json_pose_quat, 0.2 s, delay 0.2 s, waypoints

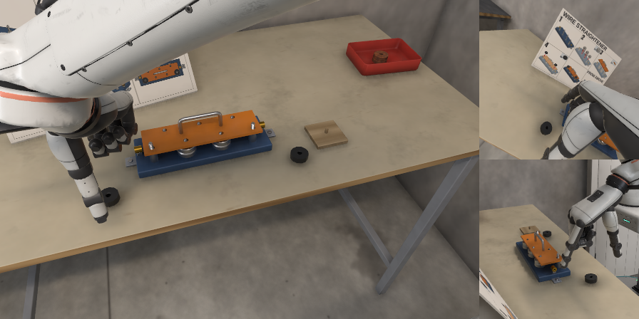R 584 435 79, 0 0 -100, 100 -10 0, 100, tips 21 -16 175, 22 148 176, 8 62 106, -14 57 94, -31 55 84. Camera 139 359 507, 65 -25 -72, -36 -93 0
{"arm": {"position": [0.584, 0.435, 0.079], "rotation": [0.000, -0.741, -0.671, 0.001], "gripper": 0.100, "thumb": [0.021, -0.016, 0.175], "index": [0.022, 0.148, 0.176], "middle": [0.008, 0.062, 0.106], "ring": [-0.014, 0.057, 0.094], "little": [-0.031, 0.055, 0.084]}}

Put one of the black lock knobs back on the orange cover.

{"arm": {"position": [0.584, 0.435, 0.069], "rotation": [0.006, -0.740, -0.673, 0.007], "gripper": 0.078, "thumb": [0.021, -0.002, 0.177], "index": [0.022, 0.128, 0.178], "ring": [-0.014, 0.057, 0.093], "little": [-0.030, 0.056, 0.083]}}
